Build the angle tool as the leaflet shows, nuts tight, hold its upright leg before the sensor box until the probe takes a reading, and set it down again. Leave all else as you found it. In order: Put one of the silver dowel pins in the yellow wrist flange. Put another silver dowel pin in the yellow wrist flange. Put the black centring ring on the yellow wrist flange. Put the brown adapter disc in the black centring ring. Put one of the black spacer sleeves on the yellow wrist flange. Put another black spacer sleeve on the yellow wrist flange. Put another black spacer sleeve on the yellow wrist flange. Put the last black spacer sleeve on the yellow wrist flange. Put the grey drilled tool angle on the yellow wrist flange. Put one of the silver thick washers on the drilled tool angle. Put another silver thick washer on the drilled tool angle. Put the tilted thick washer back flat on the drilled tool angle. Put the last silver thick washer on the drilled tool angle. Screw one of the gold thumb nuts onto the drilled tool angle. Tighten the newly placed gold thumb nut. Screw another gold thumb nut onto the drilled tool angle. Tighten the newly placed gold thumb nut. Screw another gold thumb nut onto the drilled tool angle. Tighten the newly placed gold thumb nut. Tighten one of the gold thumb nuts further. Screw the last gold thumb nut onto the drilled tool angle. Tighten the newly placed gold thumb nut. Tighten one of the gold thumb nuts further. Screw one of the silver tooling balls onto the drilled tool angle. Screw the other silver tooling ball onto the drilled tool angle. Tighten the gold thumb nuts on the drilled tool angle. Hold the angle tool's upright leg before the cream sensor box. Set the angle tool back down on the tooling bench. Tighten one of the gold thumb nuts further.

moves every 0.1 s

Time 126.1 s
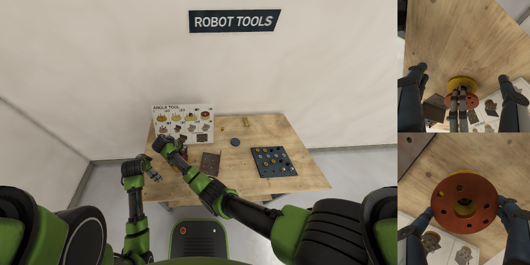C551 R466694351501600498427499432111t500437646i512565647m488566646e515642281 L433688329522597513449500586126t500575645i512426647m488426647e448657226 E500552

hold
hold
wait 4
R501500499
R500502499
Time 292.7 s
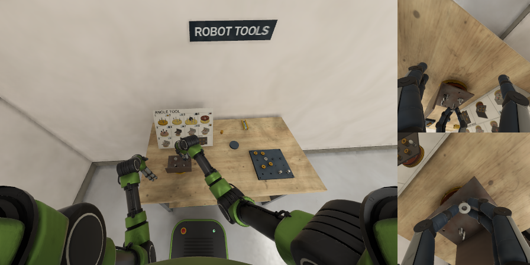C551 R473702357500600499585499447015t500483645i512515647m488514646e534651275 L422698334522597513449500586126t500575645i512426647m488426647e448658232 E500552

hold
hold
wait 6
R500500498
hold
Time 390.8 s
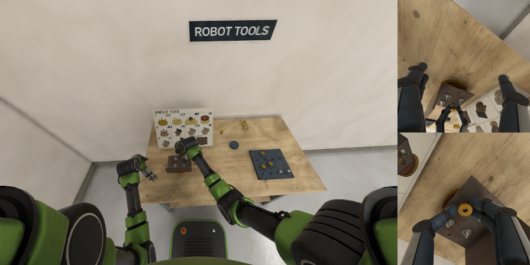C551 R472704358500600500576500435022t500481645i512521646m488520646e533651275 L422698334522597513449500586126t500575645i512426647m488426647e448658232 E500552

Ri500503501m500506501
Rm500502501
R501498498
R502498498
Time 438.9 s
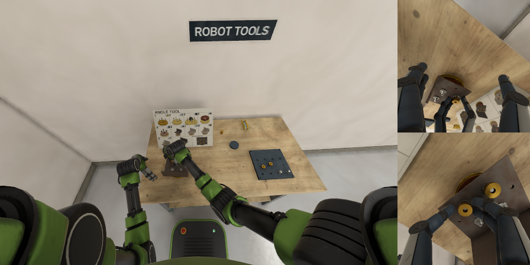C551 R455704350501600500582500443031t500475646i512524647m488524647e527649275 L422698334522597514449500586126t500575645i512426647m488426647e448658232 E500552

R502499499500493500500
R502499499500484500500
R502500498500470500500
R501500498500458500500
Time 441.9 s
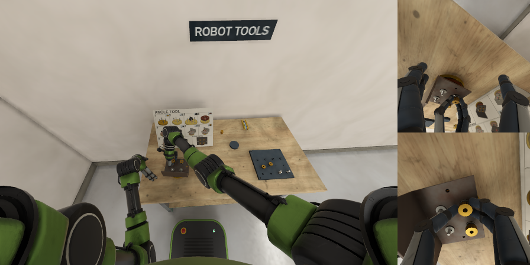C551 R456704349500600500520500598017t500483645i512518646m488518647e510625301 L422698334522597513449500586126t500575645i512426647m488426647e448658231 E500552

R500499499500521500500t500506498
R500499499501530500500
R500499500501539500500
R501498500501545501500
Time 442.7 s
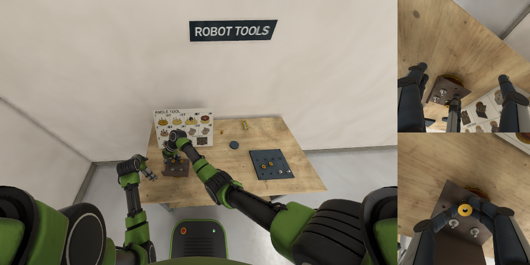C551 R456704350501600500588499548017t500483645i512517646m488517646e521639289 L422698334522597513449500586126t500575645i512426647m488426647e448658232 E500552

R501499500500551501500t500509497i500494498
R501499500501551501500
R501499501501551500500
R501499501501550500500
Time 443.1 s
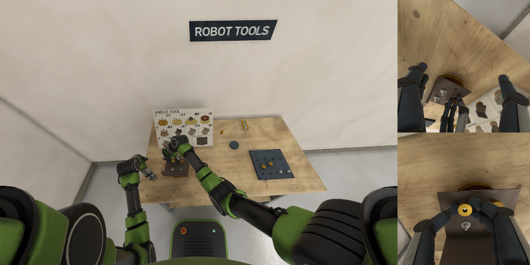C551 R456704350501600500600499494017t500483645i512517646m488517646e525646282 L422698334522597513449500586126t500575645i512426647m488426647e448658232 E500552

R501499501501547500500
R502499500501542501500
R502500500501534501500
R503500500501526501500
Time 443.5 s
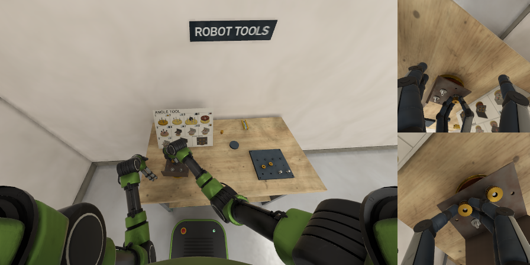C551 R456704351500600500587500451017t500483645i512517646m488517647e527648276 L422698334522597514449500586126t500575645i512426647m488426647e448658232 E500552

R502500500501516500500
hold
hold
hold
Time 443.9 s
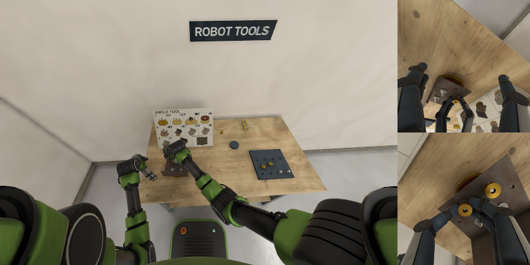C551 R456704351500600500582500442017t500483645i512517646m488517647e527649275 L422698335522597514449500586126t500575645i512426647m488426647e448658232 E500552

hold
Rt500506498i500496499m500495498
Rt500502500i500499500m500498500
R502500499t500499500i500501500m500501500
Rt500498500i500502500m500502500
Rt500497500i500503500m500503500
Rt500496500i500505500m500504500
Rt500494500m500505500
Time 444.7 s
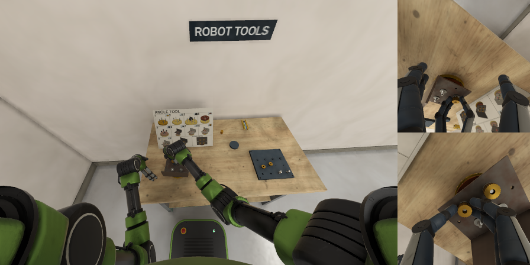C551 R456704351500600501582500442024t500479646i512521646m488521647e527649275 L422698334522597513449500586126t500575645i512426647m488426647e448658232 E500552

hold
Ri500502500m500502500
Rt500499500
R501499499500499500500
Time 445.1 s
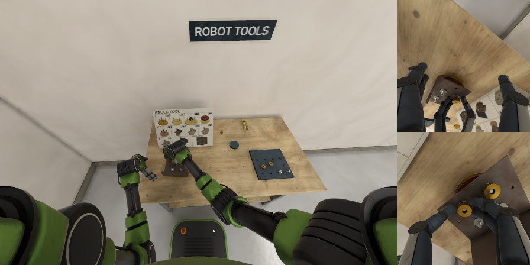C551 R456704351500600500582500443032t500475646i512524646m488524647e527649275 L422698334522597514449500586126t500575645i512426647m488426647e448658232 E500552

R501499499500493500500
R501499499500484500500
R501499498499470500500
R501499498499458500500
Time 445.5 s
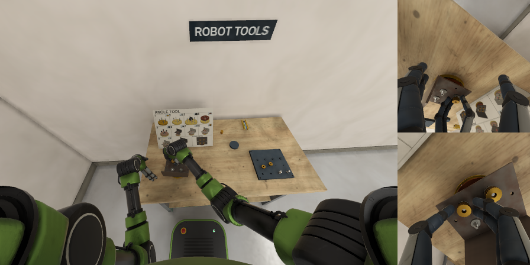C551 R456704350501600500591499459032t500475646i512524646m488524647e527649276 L422698334522597514449500586126t500575645i512426647m488426647e448658232 E500552

R500499498500446500500
R500499497500438500500
R499498498500433501500
R499498498499431501500
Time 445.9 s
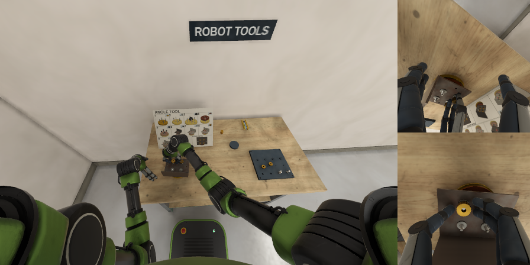C551 R456704350502600501597498524032t500475646i512524646m488524647e525645283 L422698334522597514449500586126t500575645i512426647m488426647e448658232 E500552

R500499498499430501500
R501499497499431501500
R501498497499434501500
R501498497499440500500
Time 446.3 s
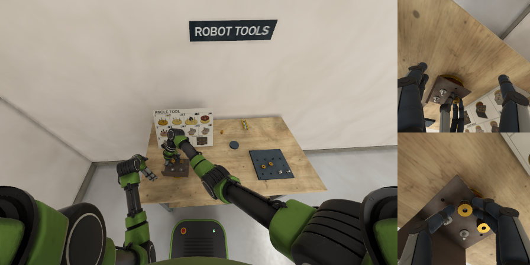C551 R456704349500600501555499583032t500475646i512524646m488524647e517635293 L422698334522597513449500586126t500575645i512426647m488426647e448658231 E500552

R501497498499452500500
R501498498499464500500
R501498498499478500500
hold
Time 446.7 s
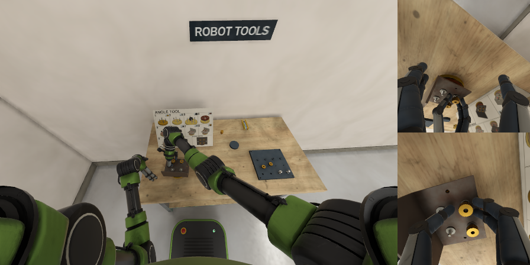C551 R456704349500600500519500598032t500475646i512524646m488524647e511626300 L422698334522597513449500586126t500575645i512426647m488426647e448658231 E500552

hold
hold
hold
Rt500505500i500496500m500495500
R501499500
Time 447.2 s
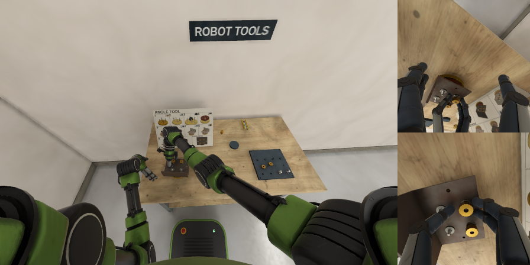C551 R456704349500600500517500598032t500475646i512524646m488524647e510625300 L422698334522597513449500586126t500575645i512426647m488426647e448658231 E500552

R502499500t500505500i500496500m500494500
Rt500505500i500496500m500494500
Rt500505500i500496501m500499500
Rt500505500i500496500
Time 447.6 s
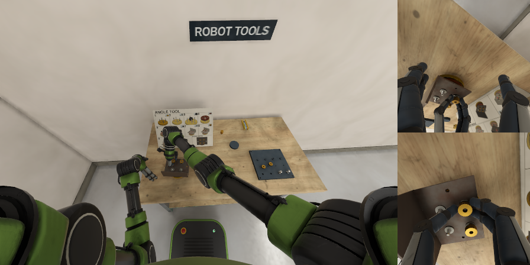C551 R456704349500600500518500598020t500481646i512519646m488518647e510625301 L422698334522597513449500586126t500575645i512426647m488426647e448658231 E500552

R501499498500501500500t500502499i500499500m500497499
R501499498500505500500t500504498i500497498m500493498
R501499499500511500500t500504498
R501499499500521500500t500505498i500495498
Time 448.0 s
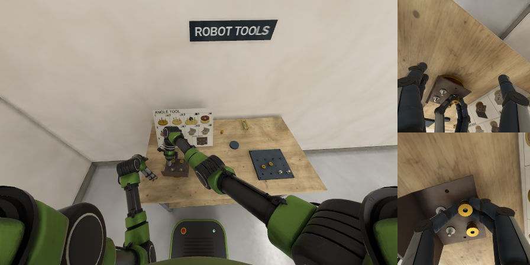C551 R456704349500600500522500598018t500483645i512519646m488518647e511626300 L422698334522597513449500586126t500575645i512426647m488426647e448658231 E500552

R501498499500530500500m500494498
R501498499500539500500
R501498499501545500500t500506498
R500499500501549501500m500494498
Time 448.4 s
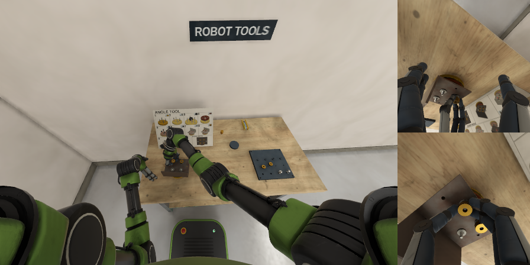C551 R456704349501600500556499583017t500483645i512518646m488517647e516633295 L422698334522597513449500586126t500575645i512426647m488426647e448658231 E500552

R500499500501551501500t500507497i500495498m500494498
R501499501500551501500t500508497i500494498m500493498
R501499501500551501500
R501498501500551501500
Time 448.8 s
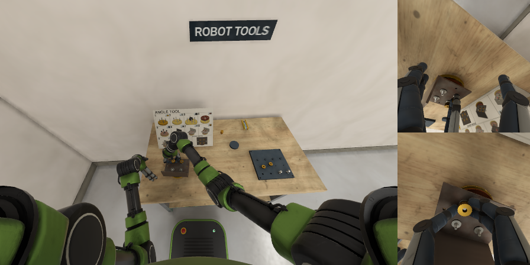C551 R456704350501600500594499535017t500483645i512517646m488516646e522641288 L422698334522597514449500586126t500575645i512426647m488426647e448658232 E500552

R501498501501551501500m500494498
R501498501501551501500
R501498501501550500500
R501498500501547500500
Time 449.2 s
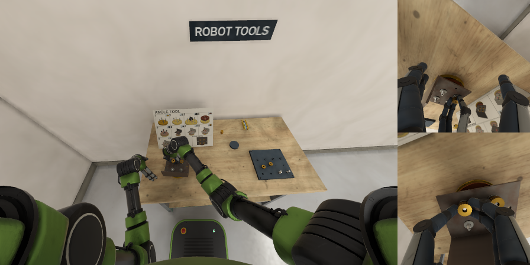C551 R456704350501600499598499481017t500483645i512517646m488516647e526647280 L422698334522597514449500586126t500575645i512426647m488426647e448658232 E500552

R501498500501542500500
R502498500501534501500
R502498500501526501500
R502499500501516500500
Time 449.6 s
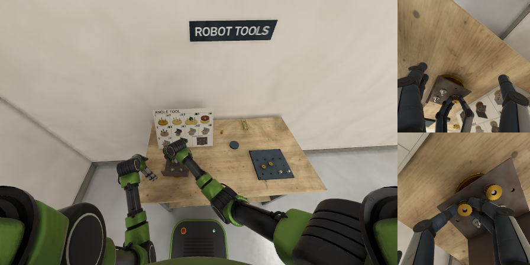C551 R456704350500600500584500446017t500483645i512517646m488516647e527649275 L422698334522597513449500586126t500575645i512426647m488426647e448658232 E500552

hold
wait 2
R502498500500500500500
hold
Rt500504498i500498499m500497499
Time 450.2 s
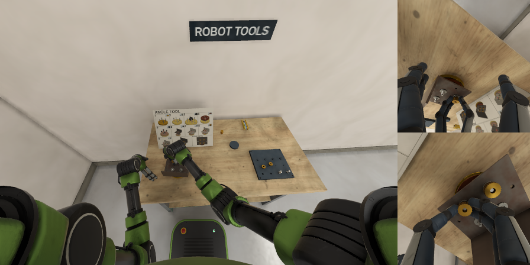C551 R456704350500600500582500442018t500482645i512518646m488517647e527649275 L422698334522597513449500586126t500575645i512426647m488426647e448658232 E500552

Rt500501500i500499500m500499500
Rt500499500i500502500m500501500
Rt500497500i500503500m500503500
Rt500496500i500504500m500504500
R501500499t500492500i500508500m500509500
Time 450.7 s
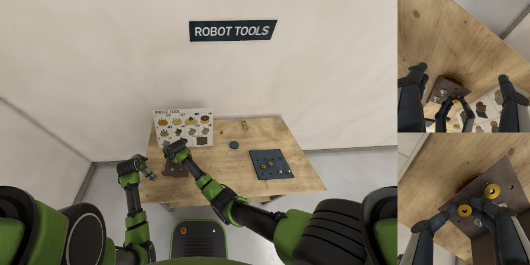C551 R456704351500600500582500442023t500479645i512520646m488520647e527649275 L422698334522597514449500586126t500575645i512426647m488426647e448658232 E500552

Rt500485500i500516500m500517499
Rt500478500i500522500m500522499
Rt500474500i500526501m500525500
Rt500473500i500530500m500526500
